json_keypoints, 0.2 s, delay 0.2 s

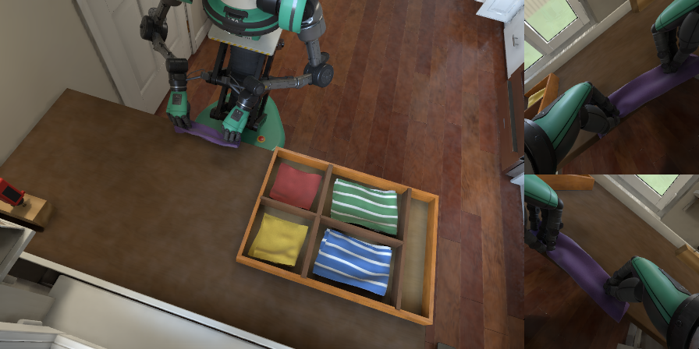R 445 -79 749, 3 15 -99, 98 18 6, 0, tips 14 44 125, 23 50 126, 4 47 126, -13 47 122, -28 49 110. L 439 79 748, 8 -16 -98, -98 17 -11, 0, tips 15 -35 125, 22 -49 125, 4 -51 124, -12 -49 121, -27 -49 110. Base. Camera 1098 355 1764, -47 -8 -88, -30 95 7
{"right": {"points": [441.0, -97.2, 867.8, 435.0, -80.6, 748.6, 454.6, -77.0, 749.8], "thumb": [14.3, 44.5, 124.9], "index": [22.9, 49.8, 125.6], "middle": [3.6, 47.1, 125.6], "ring": [-12.8, 47.3, 121.8], "little": [-27.5, 48.5, 109.5]}, "left": {"points": [429.3, 97.5, 865.8, 429.5, 80.5, 746.6, 449.1, 77.1, 748.8], "thumb": [15.3, -35.2, 124.9], "index": [21.9, -48.6, 125.0], "middle": [3.6, -50.9, 124.3], "ring": [-12.4, -48.8, 121.4], "little": [-27.3, -49.2, 109.6]}, "base": [0.0, 0.0, 0.000]}

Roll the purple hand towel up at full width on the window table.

{"right": {"points": [440.8, -97.1, 885.9, 430.1, -81.3, 766.5, 458.7, -76.2, 768.2], "thumb": [15.0, 34.2, 124.6], "index": [21.4, 59.5, 125.9], "middle": [3.7, 57.8, 125.1], "ring": [-12.6, 59.4, 121.5], "little": [-27.5, 59.8, 109.5]}, "left": {"points": [429.4, 97.9, 862.6, 429.0, 80.7, 743.4, 448.6, 77.3, 745.5], "thumb": [16.8, -56.2, 117.5], "index": [20.1, -38.8, 120.9], "middle": [3.9, -48.0, 123.2], "ring": [-12.8, -48.1, 121.1], "little": [-27.2, -49.1, 109.6]}, "base": [0.1, 0.0, 0.000]}
